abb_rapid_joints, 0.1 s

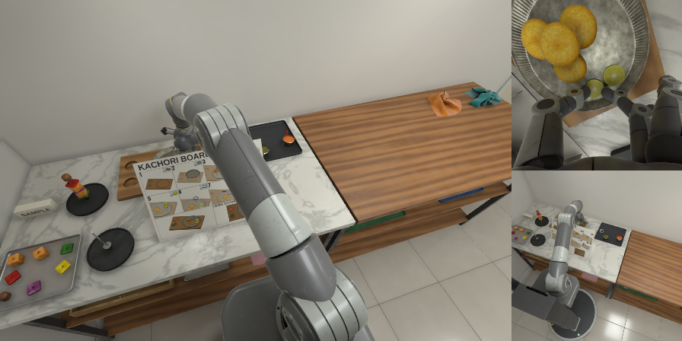R joints -15 64 0 55 -14 66 27, 777 214 48, 5 9 -100, 85 -53 0, 17, tips 0 -23 175, 30 111 168, 0 18 176, -30 107 170. Torso joints 804. Base. Camera 14 135 828, 61 -18 -77, -28 -96 0
MoveAbsJ [-15.1,64.3,0.2,55.1,-13.6,66.3,26.6], vmax, fine, tool0;
g_MoveTo 17.1;
Set_thumb [0.0,-22.6,174.7];
Set_index [30.3,110.7,168.4];
Set_middle [0.0,17.8,176.3];
Set_ring [-30.3,107.5,169.8];
Set_torso [804.1];
Set_base [0.0,0.0,0.0];

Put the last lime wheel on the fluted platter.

g_MoveTo 31.6;
Set_thumb [0.0,-28.8,175.7];
Set_index [30.3,123.6,158.3];
Set_middle [0.0,26.6,178.3];
Set_ring [-30.3,124.2,157.6];
Set_base [-0.1,0.0,0.0];
